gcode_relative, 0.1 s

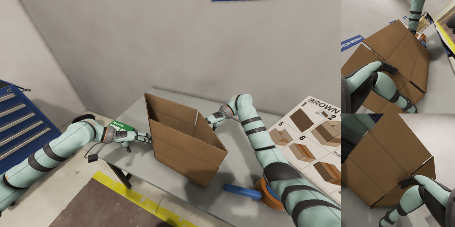R 507 -159 147, -10 36 -93, -24 89 37, 81, tips 13 -10 103, 18 91 104, 3 89 105. L 430 132 144, 10 -36 -93, -25 90 -37, 81, tips 12 11 103, 18 -91 104, 4 -89 105. Base. Head 0 33. Camera 156 0 564, 75 0 -66, 0 -100 0

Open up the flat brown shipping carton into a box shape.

T1 M100 (index) -0.2 -1.0 -0.1
T2 M100 (index) 0.5 0.9 0.6
